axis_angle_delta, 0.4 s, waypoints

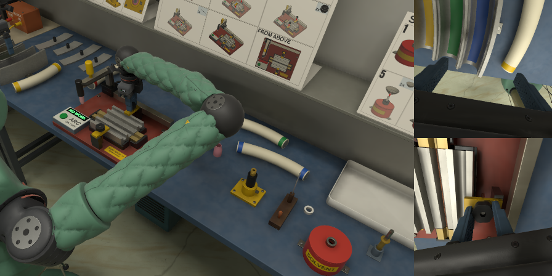R 649 45 99, 0 0 -100, 94 35 0, 30. L 507 652 167, 0 0 -100, 0 -100 0, 110. Camera -112 -808 992, 62 40 -68, 60 -79 8

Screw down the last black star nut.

right position: 0.0 0.0 0.1; rotation: 0.00 0.01 -1.00 51.6; gripper: 0.1
left position: 0.0 0.0 0.0; rotation: 0.06 0.02 1.00 0.8
